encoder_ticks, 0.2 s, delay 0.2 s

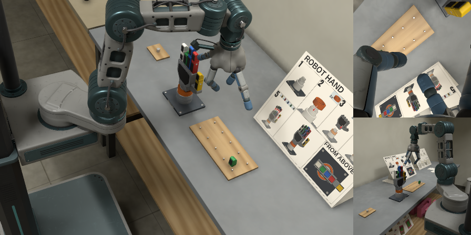R joints 48 -27 3 94 -17 79 -11, 511 -210 1106, 7 3 -100, 99 14 7, 29, tips 0 -24 157, 121 0 141, 0 24 157, -120 0 141. Torso joints 594. Base. Camera -135 -1031 2044, 35 58 -73, 90 -43 9
2589,1740,2078,3123,1852,2950,1919,29,0,-24,157,121,0,141,0,24,157,-120,0,141,594,0,0,2048

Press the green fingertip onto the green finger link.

2642,1755,2188,3150,2058,2799,1633,30,0,-25,157,124,0,139,0,24,157,-124,0,138,594,0,0,2048
